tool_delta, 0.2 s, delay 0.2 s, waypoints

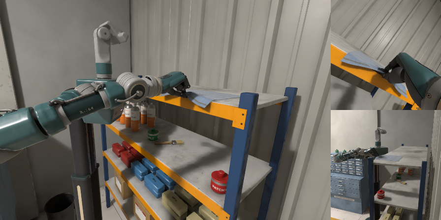R 71 79 580, 63 60 50, 47 -80 37, 0, tips 13 42 124, 17 52 126, 7 44 64, -10 41 57, -22 41 52. Camera 1490, 1 24 97, 100 -3 0

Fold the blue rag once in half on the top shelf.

R500506495526500500500t506534482i507466480m500500500r500501499l500500501
